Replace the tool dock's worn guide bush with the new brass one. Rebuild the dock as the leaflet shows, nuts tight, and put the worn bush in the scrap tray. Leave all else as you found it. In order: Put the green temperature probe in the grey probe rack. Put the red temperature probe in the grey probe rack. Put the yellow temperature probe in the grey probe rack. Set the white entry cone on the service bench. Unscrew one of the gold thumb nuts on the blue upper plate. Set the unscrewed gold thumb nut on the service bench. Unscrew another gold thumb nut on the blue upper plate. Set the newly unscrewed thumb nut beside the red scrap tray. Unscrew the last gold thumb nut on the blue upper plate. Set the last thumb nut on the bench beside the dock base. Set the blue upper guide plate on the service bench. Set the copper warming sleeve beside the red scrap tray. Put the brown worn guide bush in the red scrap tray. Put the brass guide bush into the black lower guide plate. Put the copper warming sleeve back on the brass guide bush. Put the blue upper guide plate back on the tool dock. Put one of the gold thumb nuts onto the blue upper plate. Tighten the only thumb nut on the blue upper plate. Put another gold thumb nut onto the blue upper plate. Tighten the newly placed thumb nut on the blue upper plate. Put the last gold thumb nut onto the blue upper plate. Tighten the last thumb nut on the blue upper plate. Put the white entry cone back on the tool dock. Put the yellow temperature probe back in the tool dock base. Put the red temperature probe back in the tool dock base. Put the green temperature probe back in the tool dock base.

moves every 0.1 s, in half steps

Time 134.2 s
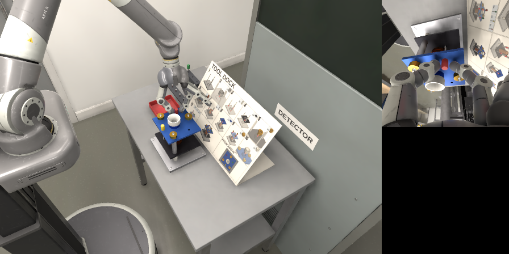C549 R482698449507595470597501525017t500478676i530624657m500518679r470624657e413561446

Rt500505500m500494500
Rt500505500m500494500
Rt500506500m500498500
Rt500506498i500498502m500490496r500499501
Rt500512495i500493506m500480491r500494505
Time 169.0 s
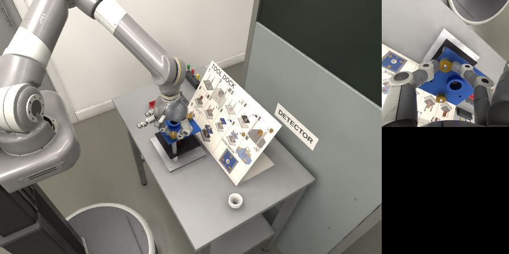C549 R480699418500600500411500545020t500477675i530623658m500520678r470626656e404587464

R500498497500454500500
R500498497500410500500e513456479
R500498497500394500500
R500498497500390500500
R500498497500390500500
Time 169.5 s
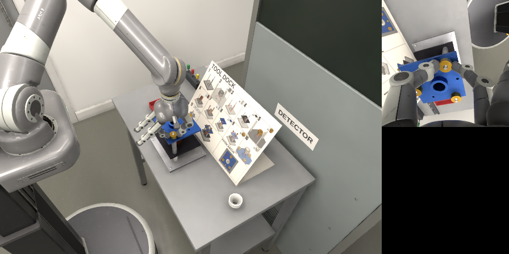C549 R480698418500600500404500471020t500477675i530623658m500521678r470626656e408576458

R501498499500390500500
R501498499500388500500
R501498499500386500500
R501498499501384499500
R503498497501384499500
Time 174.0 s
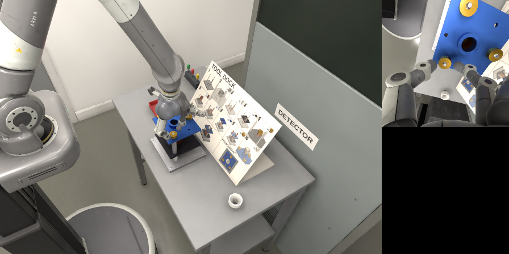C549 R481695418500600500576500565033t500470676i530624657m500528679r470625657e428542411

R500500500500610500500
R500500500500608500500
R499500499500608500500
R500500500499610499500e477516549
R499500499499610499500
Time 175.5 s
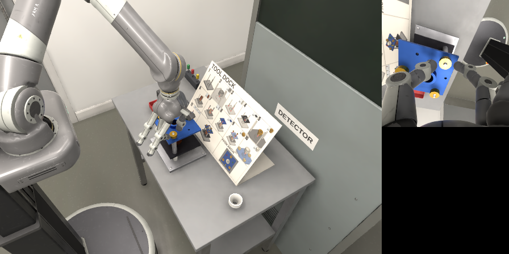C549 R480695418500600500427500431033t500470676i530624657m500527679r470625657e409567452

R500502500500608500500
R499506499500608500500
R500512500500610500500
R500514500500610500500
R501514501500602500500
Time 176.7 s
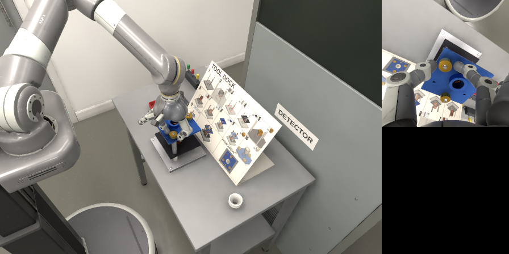C549 R480698418500600500417500555033t500470676i530624657m500527679r470625657e403589466

hold
hold
hold
Rt500501500m500497499
Rt500510497i500497503m500484495r500498502
Rt500504500i500501500m500496500r500499500
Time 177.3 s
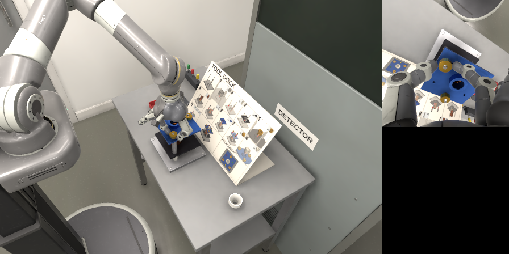C549 R480698418500600500416500555025t500474675i530624658m500522677r470624657e403590466

Rt500509497i500499501m500487496r500498501
Rt500518493i500495504m500472488r500496503
Rt500522491i500491507m500466483r500494505
Rt500519493i500492507m500470486r500494505
Ri500494504m500471487r500495504
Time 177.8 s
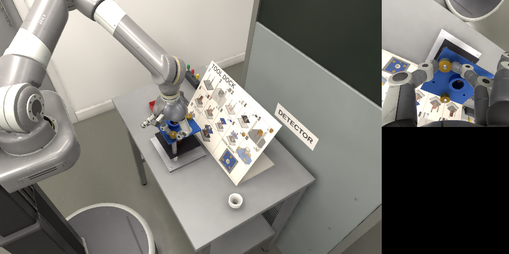C549 R480698418500600500416500555021t500476675i530612667m500521677r470613667e403590466

Rt500518494i500497502m500473488r500496503
Rt500517494i500496502m500474489r500496502
Rt500516494i500494504m500475489r500497502
Ri500514489r500510492
Ri500517487r500515488
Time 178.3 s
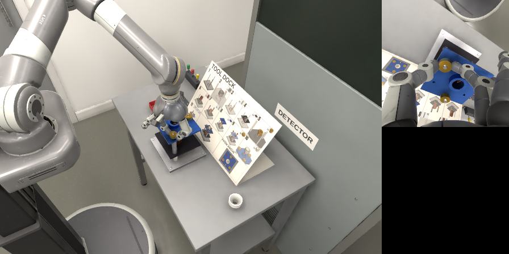C549 R480698418500600500416500555021t500476675i530613666m500521677r470613666e403590466

Ri500515488
Ri500509492r500512490
Ri500504496r500506495
Rr500503497
hold
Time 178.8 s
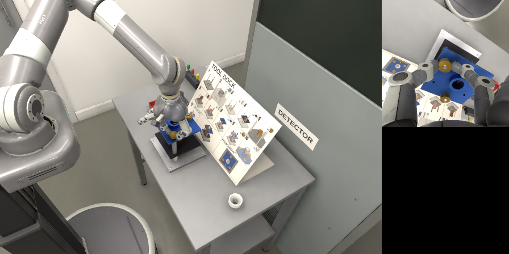C549 R480698418500600500416500555021t500476675i530626656m500521677r470626656e403590466

hold
hold
hold
R500500500500456500500
R500498500500410500500
R500498497501392501500
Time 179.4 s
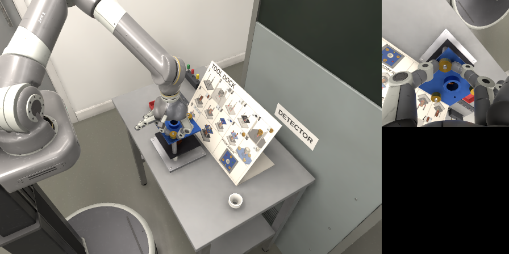C549 R480698418500600500403500524021t500476675i530626655m500521677r470623659e405584463

R500500497500390500500
R501498499500390500500
R501498499500390500500
R501500499500390500500
R501498499500390500500e521452461
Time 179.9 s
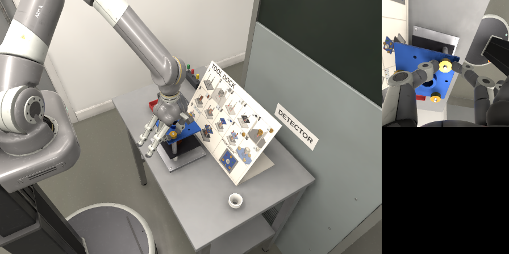C549 R480698418500600500432500427021t500476675i530626655m500521677r470623659e411568452

R501498499500390500500
R503500500500390500500
R503498500501390499500
R503498500500390500500
R503500500500390500500
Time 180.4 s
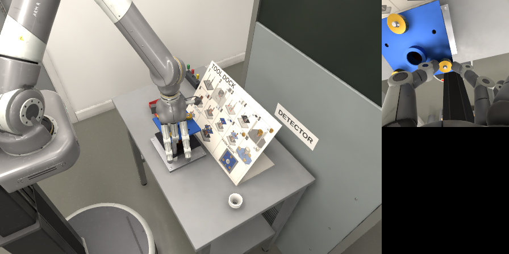C549 R480698417500600500531500405021t500476675i530626655m500521677r470623659e417556439

R503498500500390500500
R501498501501390501500e523472451
R501500501501392501500
R501498501500392500500
R501498501500390500500
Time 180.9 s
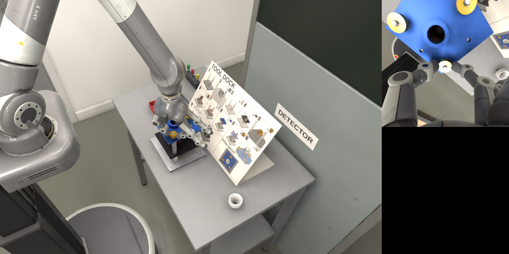C549 R480698417500600500595500470021t500476675i530626655m500521677r470623659e424548425

R501500501500390500500
R501500501501390501500
R500498503501390501500e518490464
R500500503500390500500
R499500501500392500500
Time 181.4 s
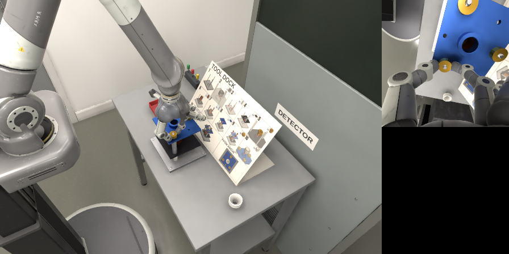C549 R481698418500600500564500577021t500476675i530626655m500521677r470623659e429544414

R499498501500390500500
R499500501499390501500
R499500501499390501500
R500498500500392500500
R499498499501392501500
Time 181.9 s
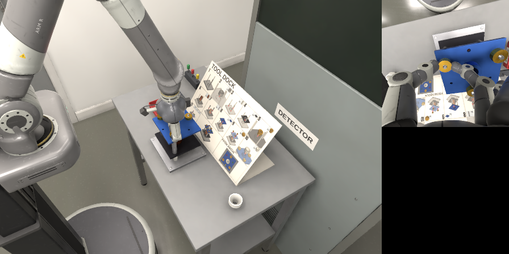C549 R480698418500600500464500593021t500476675i530626655m500521677r470623659e434542403

R499500499501390501500
R500500500500392500500e512500472
R499498499500392500500
R499498499500396500500
R501500499500432500500
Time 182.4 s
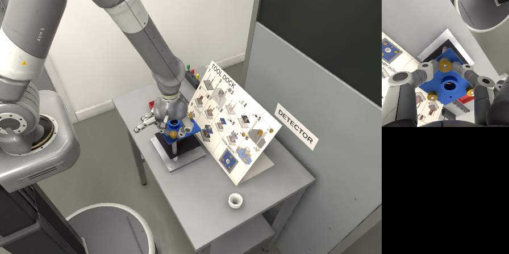C549 R480698418500600500401500515021t500476675i530626655m500521677r470622659e438542394

hold
R501498499500498500500
hold
R501500499
Rt500513496m500480492r500504496
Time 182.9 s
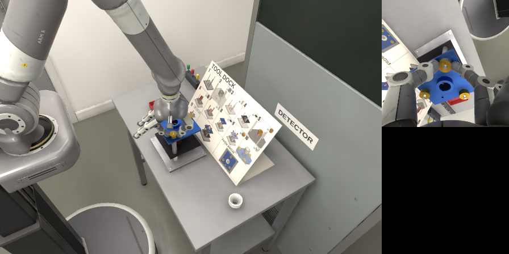C549 R480698418500600500400500504021t500476675i530626655m500521677r470622659e439543392

R501498499t500505498m500492497r500502499
R501496499500506500500t500499500m500501500r500501500
R500490500500544500500t500498500m500502500
R500484500500586500500t500497500m500502500
R499486501500606500500r500499501
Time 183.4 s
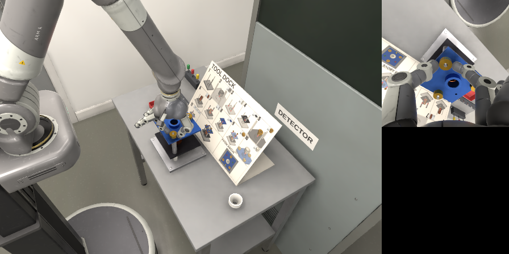C549 R480696418500600500412500547027t500474675i530626655m500524677r470623659e436541394

R499492501500612500500m500502500e478496538
R500496500500612500500t500498500i500499501m500502500r500501499
R500498500499610501500t500498501m500502501
R500500500499608501500m500502501r500502498
R500500500500608500500i500499501
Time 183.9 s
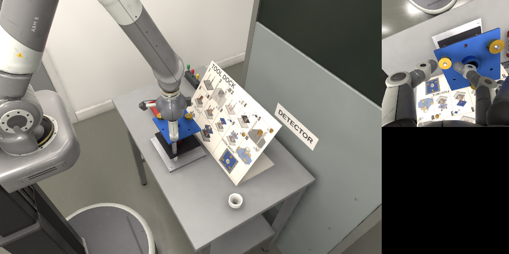C549 R481695418500600500499500600032t500471676i530625656m500527678r470622659e432541404

R500500500500610500500t500499500
R500500500500610500500r500503497e480506540
R500500500500608500500
R500500500500608500500
R500500497500610500500r500504496
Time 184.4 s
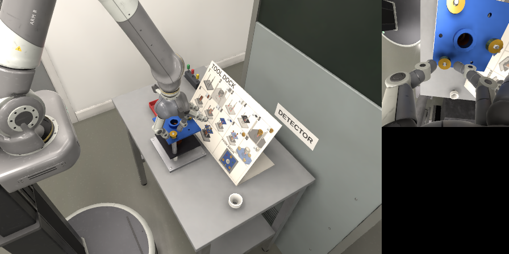C549 R481695418500600501587500549033t500470676i530625657m500527678r470622660e427543414

R499500499500610500500
R500500500499608501500
R500500500499610501500e477520552
R500500500499610499500
R499500501499608499500
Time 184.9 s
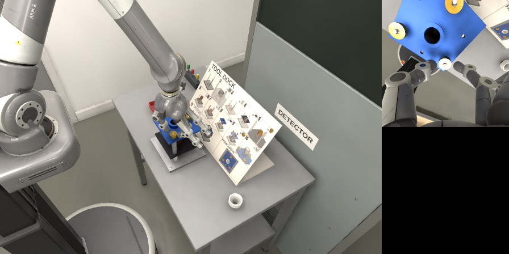C549 R481695418500600500585500448033t500470676i530625657m500527678r470622659e421547426

R500500500500608500500
R501502499500610500500
R500502500500610500500e474534557
R497500500500608500500
R497500500499608499500
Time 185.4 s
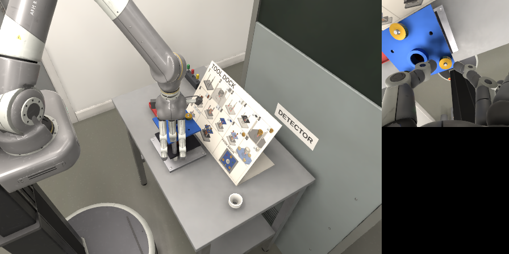C549 R480695418500600500506500400033t500470676i530625657m500527678r470622659e415556440

R501500499499610499500
R501500499500610500500
R500502500500608500500
R500502500500608500500
R500500500500610500500
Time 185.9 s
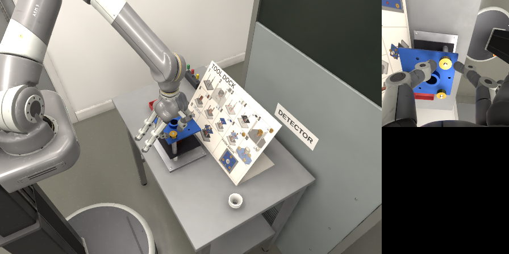C549 R480695418500600500411500455033t500470676i530625657m500527678r470622659e408569454

R500506500500610500500
R499512501500610500500
R500514500500608500500
R500512500500604500500
R501508499500568500500
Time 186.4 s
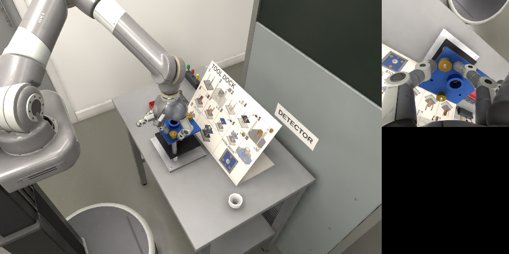C549 R480698418500600500414500552033t500470676i530625657m500527678r470622659e404587465

hold
R500502500500502500500
hold
hold
Rt500503500m500496500r500503497
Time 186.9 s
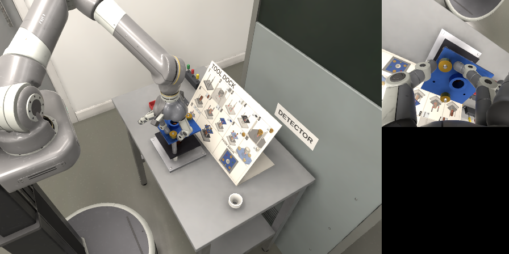C549 R480698418500600500417500555033t500470676i530625657m500527678r470622659e403589465

Rt500504500m500495500
Rt500504500
Rt500501500m500497499r500503497
Rt500509498i500496504m500485495r500501499
Rt500516495i500493506m500475490r500497502
Ri500493506m500475490r500493505
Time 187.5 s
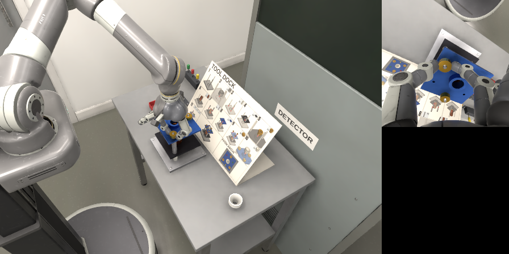C549 R480698418500600500416500555021t500476675i530622659m500520677r470619662e403589465

Rt500511496i500492506m500481493r500492506
Rt500508497i500492506m500486495r500495504
Rt500506498i500492506m500489497
Rt500504499i500492505m500492498r500499500
Ri500507494m500492498r500508494
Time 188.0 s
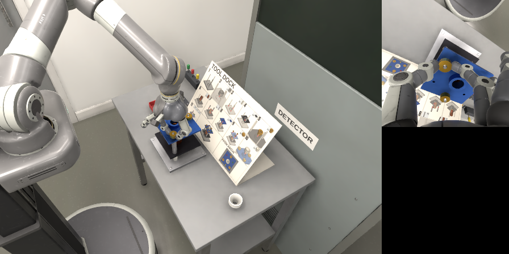C549 R480698418500600500416500555021t500476675i530610668m500521678r470609670e403589465

Rt500504499i500516487r500511492
Rt500504499r500514489
Rr500511490
hold
Rr500507493
Rr500507493
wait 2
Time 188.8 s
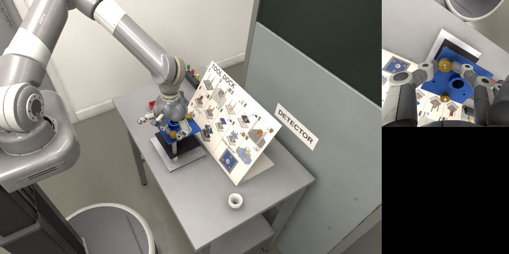C549 R480698418500600500416500555022t500476676i530626656m500521678r470622659e403589465

hold
R500500497500456500500
R500500497500410500500e513456479
R500498497500394500500
R501498499500390500500
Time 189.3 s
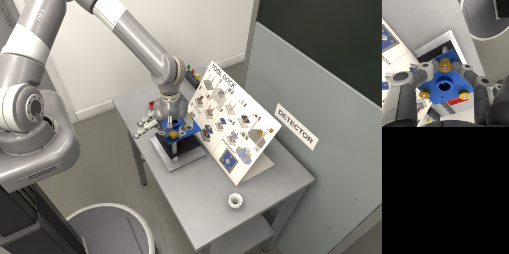C549 R480698418500600500400500493021t500476676i530626655m500521678r470622659e406581462

R501500499500388500500
R501500499500390500500
R501498499500390500500
R503498500500390500500
R503500500500390500500
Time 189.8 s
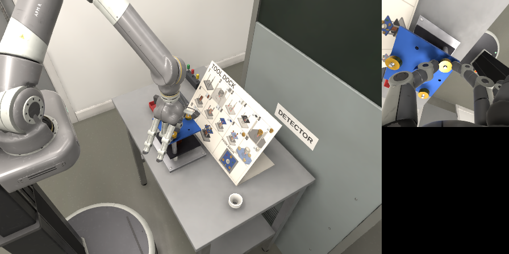C549 R480698418500600500458500409021t500476676i530626655m500521678r470622659e412565450

R501500499500390500500
R501500501500390500500e523460454
R501500501500390500500
R501498501500390500500
R501498501501392501500
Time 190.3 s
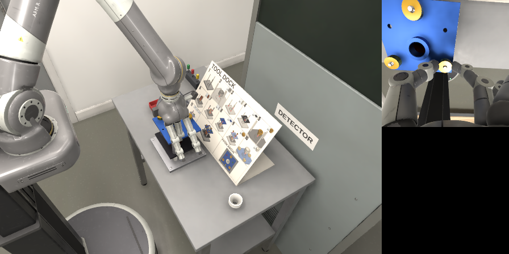C549 R480698418500600499559500419021t500476676i530626655m500521678r470622659e419554436

R501500501501390501500
R500500500500390500500e521476453
R500498500500390500500
R500500500501392501500
R500500500501390501500
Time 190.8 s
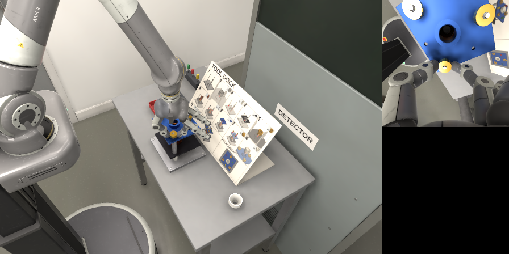C549 R481698418500600500599500513021t500475676i530626655m500520678r470622659e425547422

R500500500500390500500
R499500501500392500500e517490465
R500500500500392500500
R500500500500390500500
R500498500500390500500
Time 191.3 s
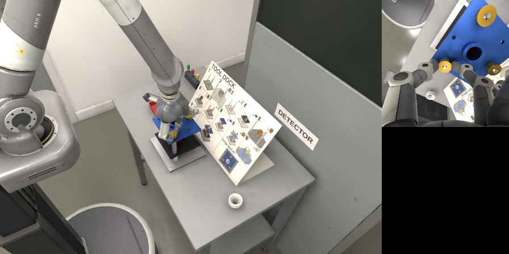C549 R480698418500600500537500593021t500475676i530626655m500520678r470622659e430543411

R500500500500390500500
R500500500501390501500
R500498500501392501500e515498469
R501500499500392500500
R500500500499390499500
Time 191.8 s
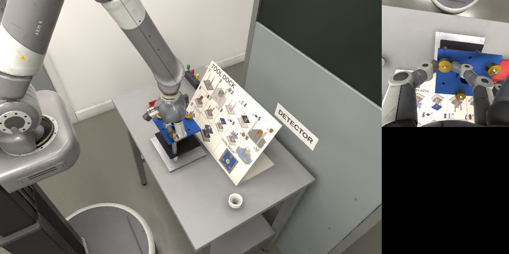C549 R480698418500600500437500577021t500475676i530626655m500520678r470622659e435542401

R500500500500390500500
R501500499500390500500
R501500499500396500500
R501500499500434500500
R503500500500478500500
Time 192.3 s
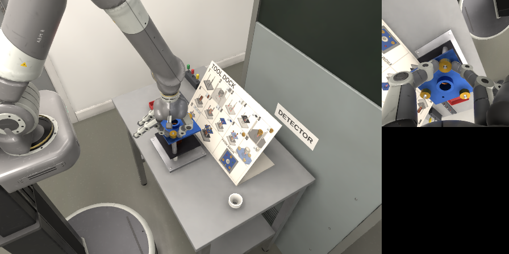C549 R480698418500600500400500504021t500476676i530626655m500521678r470622659e439542393

R501500501500498500500
hold
Rt500503499m500493498r500505496
Rt500501499m500497499r500502498
R501496499500508500500t500499500m500501500r500499500
R500490500500544500500t500498500m500502500r500498502
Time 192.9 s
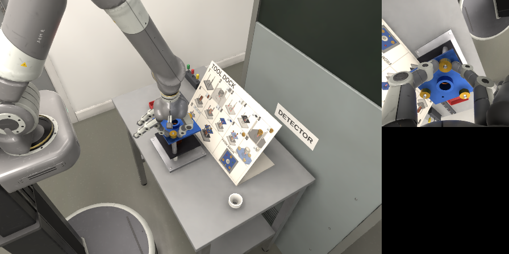C549 R480697418500600500400500506023t500475676i530626655m500522679r470624658e438542392

R500486500500588500500t500497500m500503500r500496504
R499488501500608500500t500495500m500503499e474492533
R500490500500612500500i500499501m500505499r500501500e476496536
R500496500500610500500m500504500r500503497e481498535
R500498500500610500500t500499500m500502500
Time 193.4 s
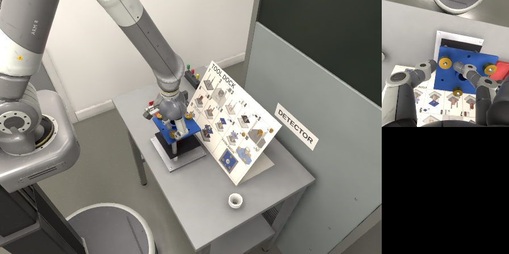C549 R480694418500600500440500580032t500471676i530626656m500527678r470621661e432541400

R500500500500610500500r500504496
R500500500500610500500r500505496
R500500500500610500500
R500500500500610500500
R500500500500610500500r500501499e482508542
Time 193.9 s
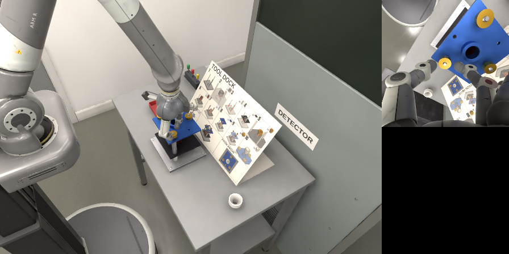C549 R481694418500600500551500586034t500470676i530625656m500528678r470624657e428542409

R500500500500610500500
R500500500500610500500
R500500500500610500500
R500500497500610500500
R500500500500608500500e479518547
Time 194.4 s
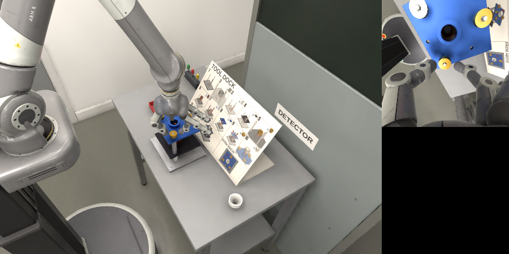C549 R481694418500600500600500496034t500470676i530625656m500528678r470625657e423545420

R500502500500610500500
R500500500500610500500
R499500499500610500500
R499500499500610500500
R499502501500608500500e471538557
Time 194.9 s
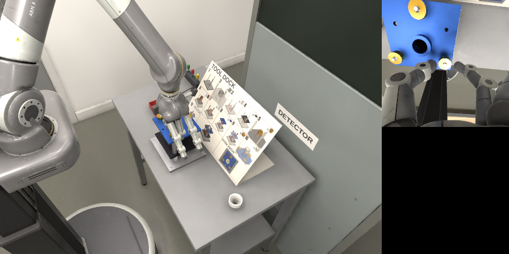C549 R481694417500600500554500416034t500470676i530625656m500528678r470625657e417551434

R500502500500610500500
R500500500500610500500
R500500500500610500500
R500500500499610501500
R500502500499610501500
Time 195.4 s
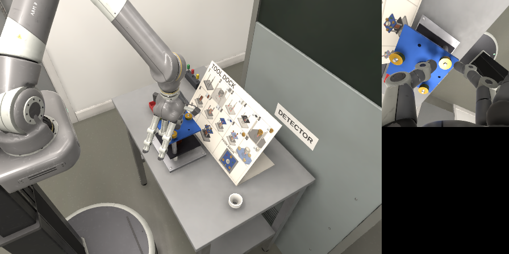C549 R480694417500600500443500418034t500470676i530625656m500528678r470625657e410564449

R500506500500610500500
R500512500500610500500
R500514500500610500500
R500514500500604500500
R500508500500566500500
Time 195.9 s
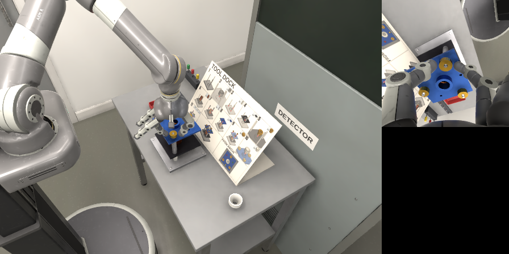C549 R480697418500600500400500500034t500470676i530625656m500528678r470625657e405581461

R500502500500522500500
R500500500500502500500
hold
Rt500503500m500497500
Rt500505500m500495500
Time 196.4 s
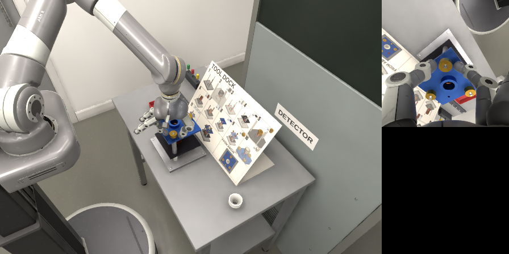C549 R480697418500600500402500519034t500470676i530625656m500528678r470625657e405583462

hold
Rt500505500m500495500
Rt500501500m500499500
Rt500508497i500497503m500487495r500498502
Rt500519492i500493506m500470486r500494505
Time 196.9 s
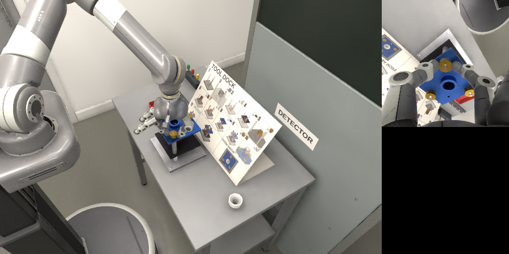C549 R480698418500600500402500519022t500476675i530624657m500522677r470624658e405583462

Rt500528487i500493506m500457477r500493506
Ri500493506m500460479r500492506
Ri500492506r500492506
Rt500526489i500492506m500462480r500492506
Rt500525489i500492506r500492505
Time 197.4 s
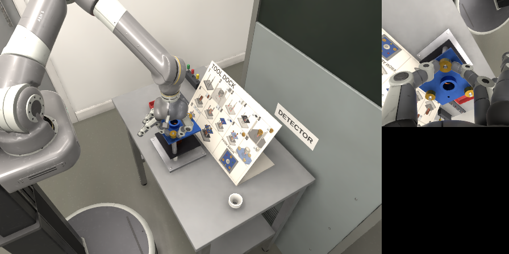C549 R480698418500600500402500519019t500478675i530613666m500520677r470613666e405583462

Ri500492505m500463481r500492505
Rt500524489i500493504r500492505
Rt500524490i500497502m500464482r500492505
Ri500495503r500492504
R501496499t500523490i500495503
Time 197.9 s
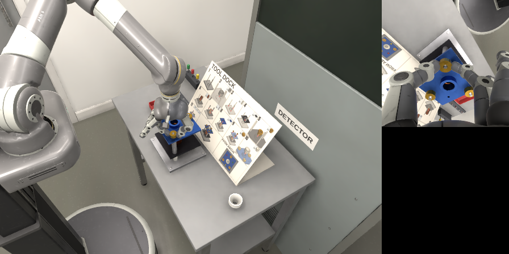C549 R480698418500600500402500519019t500478675i530604672m500520677r470600674e405583462

Ri500497501r500496502
Ri500499501r500496502
Ri500498501m500465483
hold
Rt500522491i500512492r500515492
Ri500518488r500520488
Ri500518487r500520487
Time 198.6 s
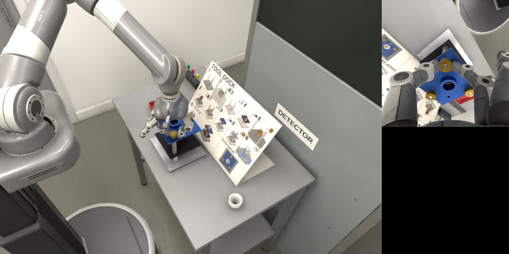C549 R480698418500600500402500519019t500478675i530610669m500521677r470607671e405583462

Ri500515488r500518487
Ri500511491r500514489
hold
hold
hold
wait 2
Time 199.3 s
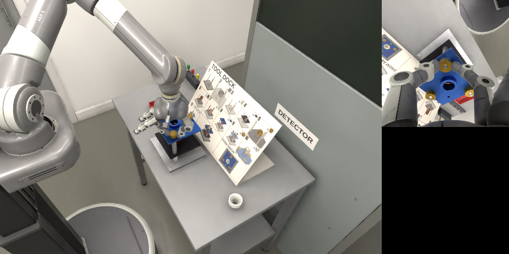C549 R480698418500600500402500519019t500478675i530626655m500521677r470627655e405583462

R499498499500452500500
R500498497500406500500
R500496497500390500500
R500496497500390500500
R501498499500390500500e520448462
